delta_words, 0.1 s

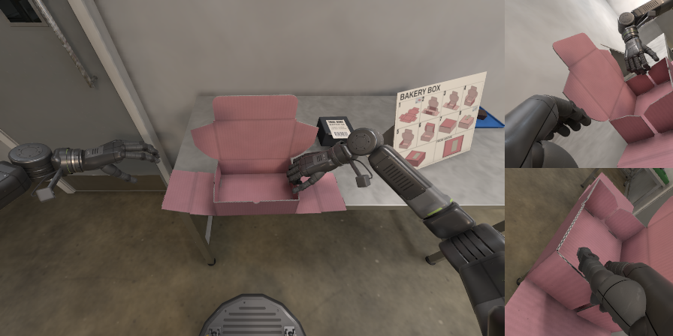R 176 539 391, -1 99 11, -100 -2 4, 0, tips 64 95 80, 23 71 100, 5 73 105, -13 68 101, -31 61 87. L -313 451 377, 53 82 23, -76 58 -31, 88, tips 15 5 125, 21 -97 125, 4 -100 125, -13 -100 122, -28 -98 106. Base. Head 0 48. Camera 1397, 0 76 65, 100 0 0

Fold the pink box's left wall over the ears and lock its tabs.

R right 2 down 9 near 3 tipnear 1 tipright 1t500500500i501500501m500500500r500500501l500500499 L left 13 down 33 away 3 tipaway 3 cw 1 tipright 2 close 19t500489500i500511500m500512500r500511500l500509503 B500500500 E499499
